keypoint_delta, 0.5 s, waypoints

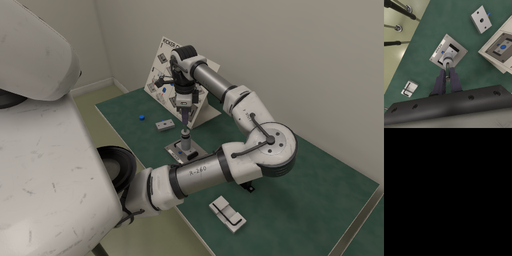R -19 498 613, 0 100 0, 3 0 100, 11. Base. Camera 669, 1 66 75, 100 -1 0

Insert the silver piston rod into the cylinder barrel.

R500510500501499511500499489 B500500500
